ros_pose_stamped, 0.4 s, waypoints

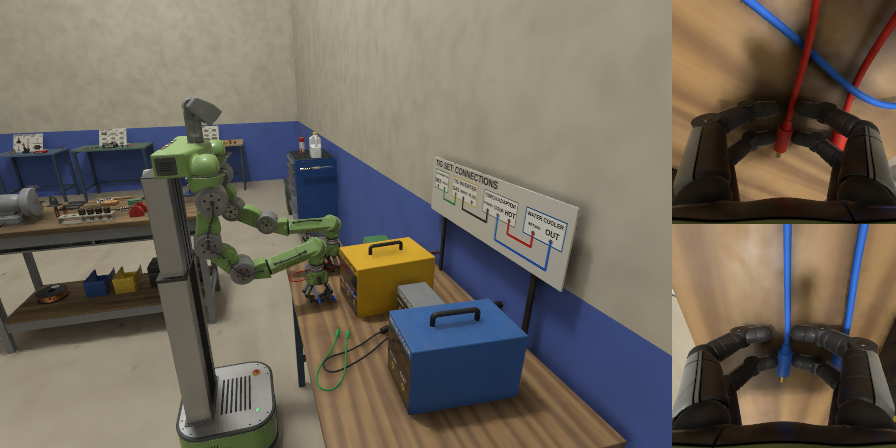R 460 -149 1, 0 0 -100, 100 6 0, 17, tips 18 -19 131, 18 14 131, -18 15 131, -18 -14 131. L 582 112 1, 0 0 -100, -52 85 0, 16, tips 18 18 131, 18 -13 131, -18 -15 131, -18 15 131. Base. Camera 244 -1541 877, 20 92 -35, 97 -22 -2
right_pose: {position: {x: 0.4604, y: -0.1485, z: 0.0013}, orientation: {x: -0.685, y: -0.728, z: -0.002, w: 0.000}}
right_gripper: {position: 0.0171}
right_thumb: {thumb_x: 0.0184, thumb_y: -0.0189, thumb_z: 0.1308}
right_index: {index_x: 0.0184, index_y: 0.0142, index_z: 0.1308}
right_middle: {middle_x: -0.0184, middle_y: 0.0152, middle_z: 0.1314}
right_ring: {ring_x: -0.0184, ring_y: -0.0144, ring_z: 0.1311}
left_pose: {position: {x: 0.5824, y: 0.1117, z: 0.0012}, orientation: {x: 0.270, y: -0.963, z: 0.000, w: 0.000}}
left_gripper: {position: 0.0158}
left_thumb: {thumb_x: 0.0184, thumb_y: 0.0183, thumb_z: 0.1313}
left_index: {index_x: 0.0184, index_y: -0.0134, index_z: 0.1307}
left_middle: {middle_x: -0.0184, middle_y: -0.0150, middle_z: 0.1314}
left_ring: {ring_x: -0.0184, ring_y: 0.0153, ring_z: 0.1313}
base: {forward: 0.0000, left: 0.0000, turn_left: 0.000}

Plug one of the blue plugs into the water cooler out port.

right_pose: {position: {x: 0.4605, y: -0.1486, z: 0.0010}, orientation: {x: -0.685, y: -0.728, z: -0.002, w: 0.000}}
right_gripper: {position: 0.0023}
right_thumb: {thumb_x: 0.0184, thumb_y: -0.0115, thumb_z: 0.1298}
right_index: {index_x: 0.0184, index_y: 0.0058, index_z: 0.1301}
right_middle: {middle_x: -0.0184, middle_y: 0.0147, middle_z: 0.1311}
right_ring: {ring_x: -0.0184, ring_y: -0.0139, ring_z: 0.1307}
left_pose: {position: {x: 0.5826, y: 0.1118, z: 0.0010}, orientation: {x: 0.270, y: -0.963, z: 0.000, w: 0.001}}
left_gripper: {position: 0.0009}
left_thumb: {thumb_x: 0.0184, thumb_y: 0.0103, thumb_z: 0.1302}
left_index: {index_x: 0.0184, index_y: -0.0055, index_z: 0.1307}
left_middle: {middle_x: -0.0184, middle_y: -0.0146, middle_z: 0.1311}
left_ring: {ring_x: -0.0184, ring_y: 0.0148, ring_z: 0.1310}
base: {forward: 0.0000, left: 0.0001, turn_left: 0.000}
